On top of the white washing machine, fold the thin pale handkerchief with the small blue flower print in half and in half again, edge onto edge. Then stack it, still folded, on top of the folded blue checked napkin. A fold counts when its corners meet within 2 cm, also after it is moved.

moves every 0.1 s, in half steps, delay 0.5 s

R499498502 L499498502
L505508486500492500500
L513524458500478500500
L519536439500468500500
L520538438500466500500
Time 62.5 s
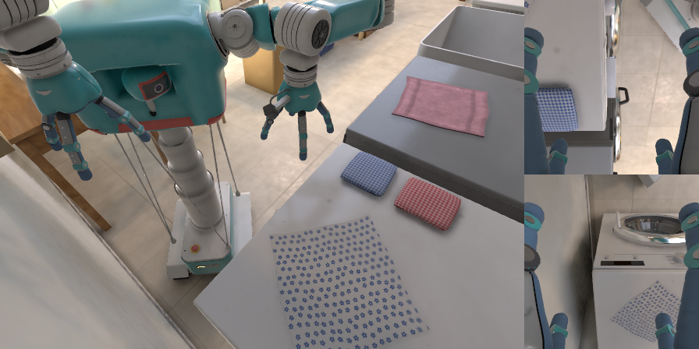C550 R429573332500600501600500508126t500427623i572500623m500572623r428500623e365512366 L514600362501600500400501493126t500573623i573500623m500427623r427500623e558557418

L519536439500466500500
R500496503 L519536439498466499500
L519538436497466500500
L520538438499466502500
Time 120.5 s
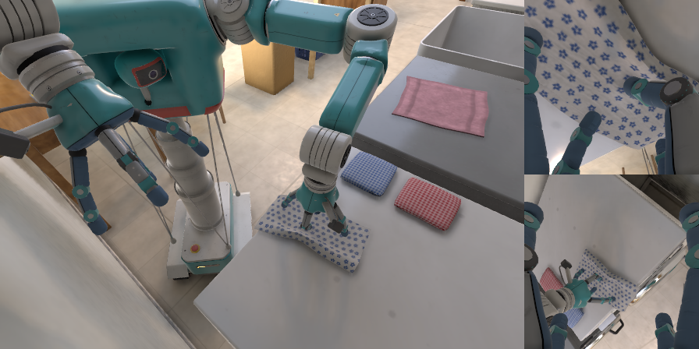C550 R464564300547581465453557567126t500427623i573500623m500573624r427500623e376541349 L521635329500600500446500416032t500523623i573500623m500478623r427500623e551563393

L472486526488440505500i511500493r488500492
L468488528485432505500i507500495m500496500r494500495
L468490528483430504500i506500495r496500496
L469492526480428501500r497500497
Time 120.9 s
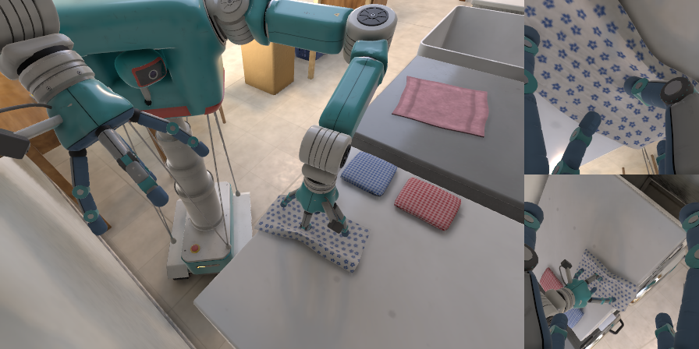C550 R464564300547581465453557567126t500427623i573500623m500573624r427500623e376541349 L521635329500600499448499415034t500524623i578500621m500477623r422500621e551563393

L469498526477430499500
L469500526477430496500i501500499
L466504526477428493500
L468510525477428490500
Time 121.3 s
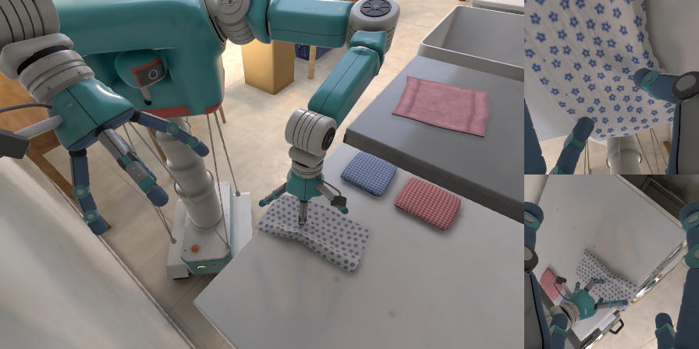C550 R464564300547581465453557567126t500427623i573500623m500573624r427500623e376541349 L514632334499599488492488401052t500533623i593500611m500468623r407500612e554561398

L468516525477428487500
L466520523479430484500
L466524523479434481500e443572431
L467530522479438479500e433560428
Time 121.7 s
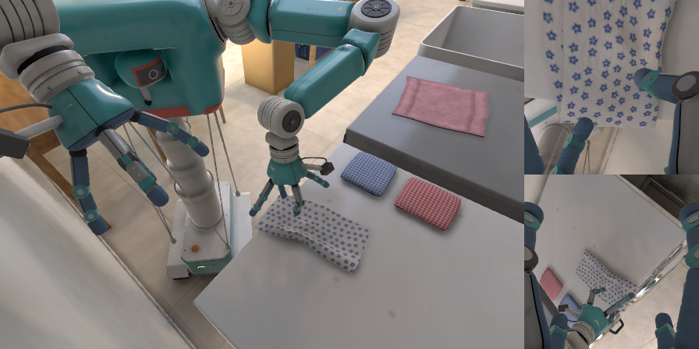C550 R464564300547581465453557567126t500427623i573500623m500573624r427500623e376541349 L507632339511596473542471414053t500533623i596500608m500467623r408500612e555562401

L477536514481458476500e436540436
L489540506483480474500e447526451
L497530503488494484500e470512474
L502510501495498493500
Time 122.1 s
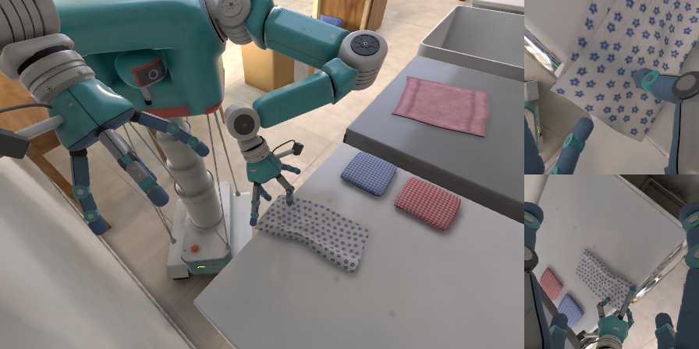C550 R464564300547581465453557567126t500427623i573500623m500573624r427500623e376541349 L501635343533589469572455447053t500533623i596500608m500467623r408500612e548574390

hold
hold
L508500494
L518502489
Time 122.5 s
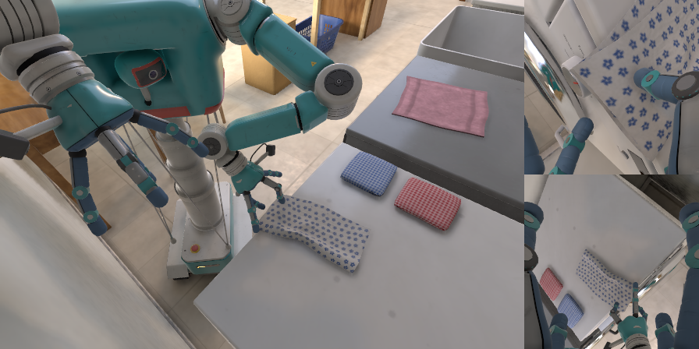C550 R463564300547581465453557567126t500427623i573500623m500573624r427500623e376541349 L497643346557577470574436480053t500533623i596500608m500467623r408500612e535584377

L523500486
L523498486
L518496486
L512492489
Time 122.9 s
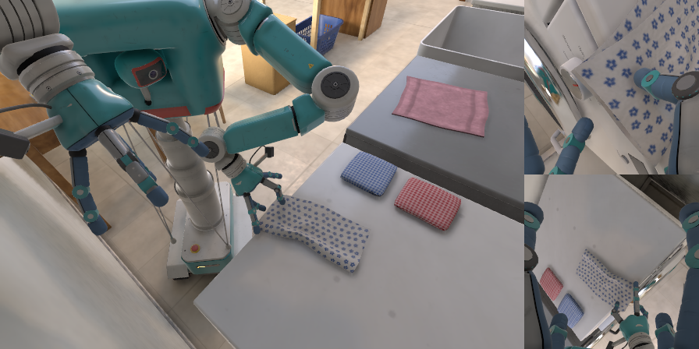C550 R463564300547581465453557567126t500427623i573500623m500573624r427500623e376541349 L497645346560574469573434482053t500533623i596500608m500467623r408500612e534585375

L507486495
L503482500
L502478501
L502476501
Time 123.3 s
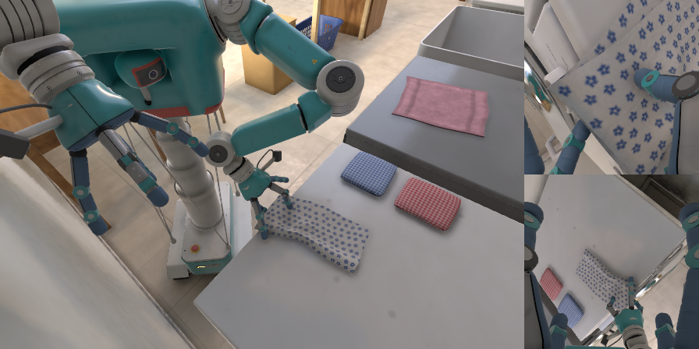C550 R464564300547581465453557567126t500427623i573500623m500573624r427500623e376541349 L502645343560574469573434481053t500533623i596500608m500467623r408500612e536583377

L499478502
L499482502
L499488502
hold
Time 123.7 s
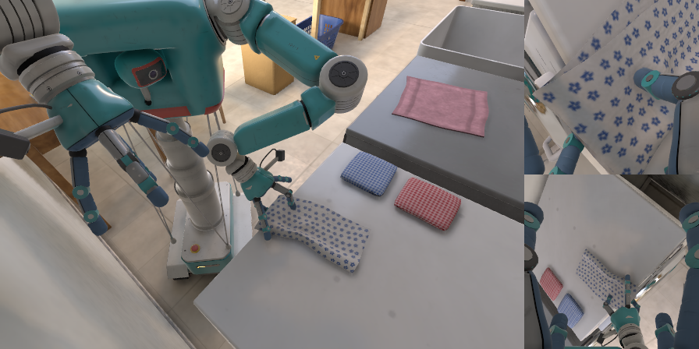C550 R464564300547581465453557567126t500427623i573500623m500573624r427500623e376541349 L503643341560574469573434481053t500533623i596500608m500467623r408500612e538581378

hold
hold
L499498502t500494500m500505500r496500496
L496500502
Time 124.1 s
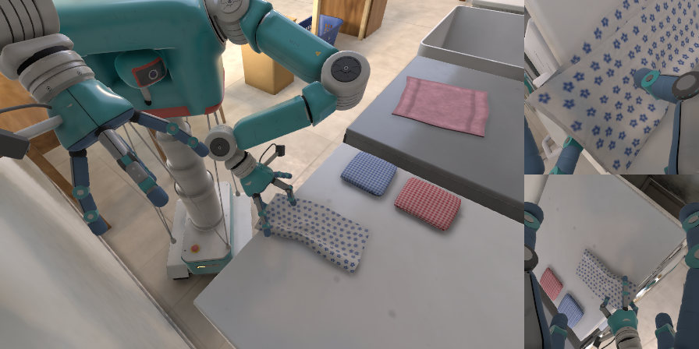C550 R463564300547581465453557567126t500427623i573500623m500573624r427500623e376541349 L503639341560574469573434481053t500533623i596500608m500467623r408500612e538579378

L495500503t500494500m500505500
L495502503t500494500m500505500
L495502503t500494500m500505500
L495500503t500494500m500505500
L495500503t500494500m500505500
L495502503t500494500m500505500
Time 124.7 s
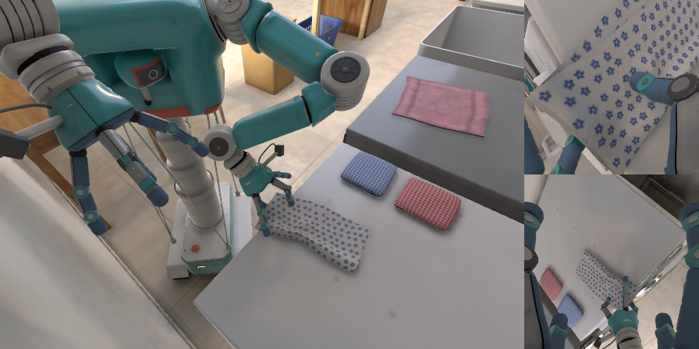C550 R464564300547581465453557567126t500427623i573500623m500573624r427500623e376541349 L503639341560574469573434481044t500528623i596500608m500471623r408500612e538579377

L495502503t500494500m500505500
L495500503t500494500m500505500
L495500503t500494500m500505500
L495502503t500494500m500505500
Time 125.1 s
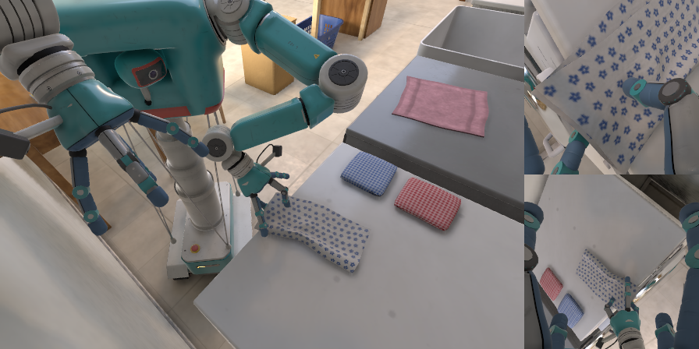C550 R464564300547581465453557567126t500427623i573500623m500573624r427500623e376541349 L501640342560574469573434481031t500521623i596500608m500476623r408500612e537580377

L496502505t500494500m500505500
L496500505t500494500m500505500
L495500503t500494500m500506500
L495502503t500494500m500506500
